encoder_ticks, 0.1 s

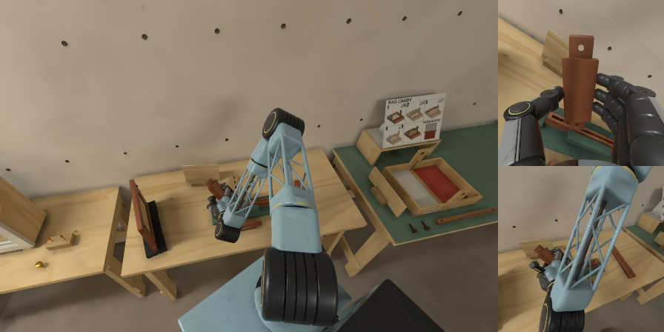R joints 41 86 28 127 -4 -97 29, 645 -128 203, 86 -36 -36, -18 -87 45, 50, tips 0 -41 175, 30 32 178, 0 32 178, -30 32 178. Torso joints 850. Camera 4 157 1180, 54 -39 -74, -59 -81 0
2514,3031,2368,3493,2008,945,2375,50,0,-41,175,30,32,178,0,32,178,-30,32,178,850

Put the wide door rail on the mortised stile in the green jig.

2525,3075,2358,3470,1937,890,2434,35,0,-20,170,30,20,175,0,20,175,-30,21,175,850
